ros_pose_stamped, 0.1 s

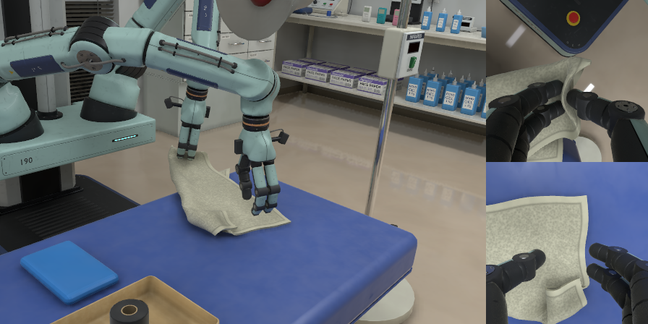R 730 104 66, 3 5 -100, 92 -40 1, 56, tips 0 -40 177, 15 39 178, -15 39 178. L 361 224 52, -19 0 -98, -69 71 14, 0, tips 0 10 176, 15 -13 178, -15 -12 178. Camera 1395 -732 569, -60 71 -36, 74 66 7
right_pose: {position: {x: 0.7300, y: 0.1041, z: 0.0665}, orientation: {x: -0.836, y: -0.548, z: -0.027, w: 0.013}}
right_gripper: {position: 0.0563}
right_thumb: {thumb_x: 0.0000, thumb_y: -0.0403, thumb_z: 0.1768}
right_index: {index_x: 0.0152, index_y: 0.0385, index_z: 0.1779}
right_middle: {middle_x: -0.0152, middle_y: 0.0386, middle_z: 0.1780}
left_pose: {position: {x: 0.3613, y: 0.2239, z: 0.0515}, orientation: {x: 0.381, y: -0.920, z: -0.037, w: 0.090}}
left_gripper: {position: 0.0003}
left_thumb: {thumb_x: 0.0000, thumb_y: 0.0102, thumb_z: 0.1755}
left_index: {index_x: 0.0152, index_y: -0.0128, index_z: 0.1777}
left_middle: {middle_x: -0.0152, middle_y: -0.0125, middle_z: 0.1778}

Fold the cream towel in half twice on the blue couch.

right_pose: {position: {x: 0.7171, y: 0.1332, z: 0.0643}, orientation: {x: -0.814, y: -0.580, z: -0.022, w: 0.013}}
right_gripper: {position: 0.0570}
right_thumb: {thumb_x: 0.0000, thumb_y: -0.0404, thumb_z: 0.1769}
right_index: {index_x: 0.0152, index_y: 0.0390, index_z: 0.1778}
right_middle: {middle_x: -0.0152, middle_y: 0.0397, middle_z: 0.1778}
left_pose: {position: {x: 0.3451, y: 0.2224, z: 0.0506}, orientation: {x: 0.379, y: -0.916, z: -0.049, w: 0.119}}
left_gripper: {position: 0.0000}
left_thumb: {thumb_x: 0.0000, thumb_y: -0.0144, thumb_z: 0.1614}
left_index: {index_x: 0.0152, index_y: 0.0093, index_z: 0.1676}
left_middle: {middle_x: -0.0152, middle_y: 0.0083, middle_z: 0.1682}
